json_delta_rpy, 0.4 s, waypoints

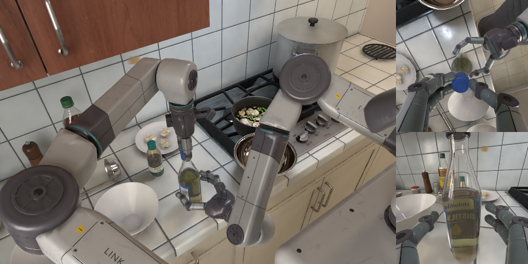R 493 76 1012, 97 21 -12, 21 -98 0, 81, tips 0 -50 146, 12 49 147, -12 49 147. L 507 78 1146, 0 0 -100, -91 40 0, 21, tips 0 19 144, 12 -18 146, -12 -20 146. Camera -12 345 1724, 65 -38 -66, -54 -84 -5

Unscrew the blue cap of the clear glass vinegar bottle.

{"right": {"position": {"x": 5.6, "y": 0.7, "z": 0.3}, "rotation": {"roll": 0.2, "pitch": 0.2, "yaw": 0.0}, "grip": 0.56, "thumb": {"thumb_x": 0.0, "thumb_y": 6.0, "thumb_z": 0.0}, "index": {"index_x": 0.0, "index_y": -4.9, "index_z": 0.0}, "middle": {"middle_x": 0.0, "middle_y": -4.9, "middle_z": 0.0}}, "left": {"position": {"x": 0.8, "y": -0.5, "z": 1.4}, "rotation": {"roll": 0.1, "pitch": 0.0, "yaw": 0.0}, "grip": 0.05, "thumb": {"thumb_x": 0.0, "thumb_y": -26.7, "thumb_z": -13.6}, "index": {"index_x": 0.0, "index_y": 21.7, "index_z": -9.1}, "middle": {"middle_x": 0.0, "middle_y": 23.9, "middle_z": -10.0}}}
